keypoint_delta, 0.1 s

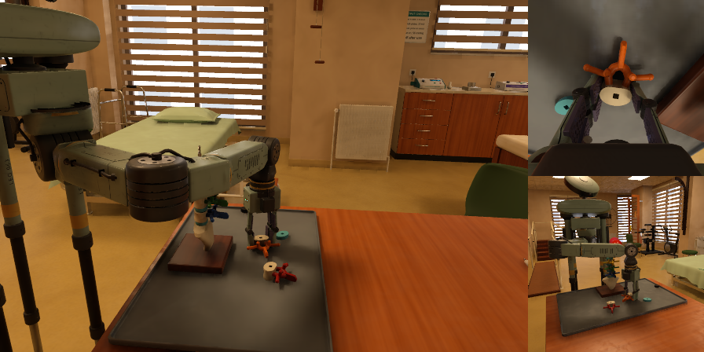R 3 474 884, 0 100 0, -92 0 -40, 42. Base. Camera 501, 1 32 95, 100 -2 0

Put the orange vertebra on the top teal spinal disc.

R499495501491500495510500503 B500500500
